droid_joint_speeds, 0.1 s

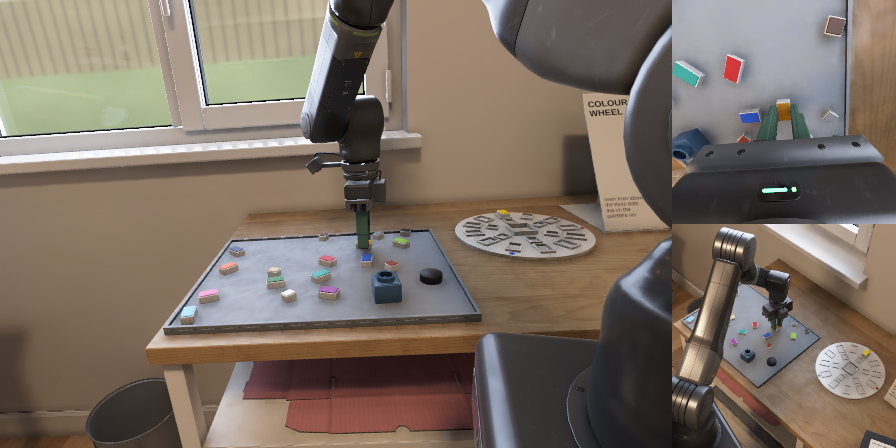R joints -39 60 74 0 45 -56, 548 307 36, 0 0 -100, 100 8 0, 18. Torso joints 473. Base. Camera -145 159 312, 91 27 -32, 26 -96 -7

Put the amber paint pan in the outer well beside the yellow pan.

[0.19, -0.18, -0.04, 0.00, 0.23, 0.36, 0.88, 0.000, 0.000, 0.000, 0.00]
